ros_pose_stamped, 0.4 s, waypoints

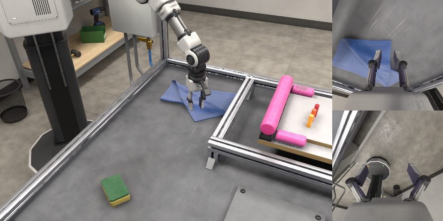R 680 -248 214, 0 0 -100, 0 -100 0, 96. L 618 555 74, -1 0 -100, -3 -100 0, 32. Camera 1560 157 824, -77 22 -60, 31 95 -4
right_pose: {position: {x: 0.6797, y: -0.2475, z: 0.2139}, orientation: {x: 1.000, y: 0.000, z: -0.001, w: 0.001}}
right_gripper: {position: 0.0960}
left_pose: {position: {x: 0.6182, y: 0.5552, z: 0.0743}, orientation: {x: -1.000, y: 0.015, z: 0.004, w: 0.000}}
left_gripper: {position: 0.0319}

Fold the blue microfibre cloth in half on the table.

right_pose: {position: {x: 0.6796, y: -0.2475, z: 0.2139}, orientation: {x: 1.000, y: 0.000, z: -0.001, w: 0.000}}
left_pose: {position: {x: 0.6197, y: 0.5541, z: 0.0186}, orientation: {x: -1.000, y: 0.014, z: 0.000, w: 0.000}}
